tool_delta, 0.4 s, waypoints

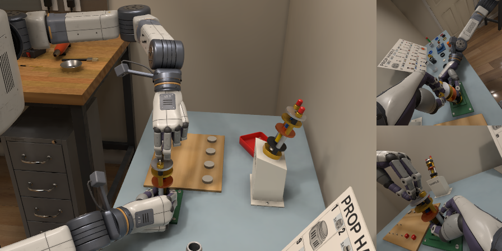R -57 610 744, 15 36 92, 99 -12 -12, 8, tips 22 30 124, 17 63 125, 6 43 72, -10 40 64, -21 39 58. L -54 512 771, 1 100 -2, -8 2 100, 6, tips 16 -36 124, 24 -57 125, 7 -56 125, -10 -41 57, -22 -42 51. Base. Camera 1475, 0 50 87, 100 -1 0

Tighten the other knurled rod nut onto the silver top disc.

R488498505501498502501t493499500i498501500m500500500r500500500l500500499 L497500502501502588494t501491497i498507498m500505498r500499499l500500499 B500500500
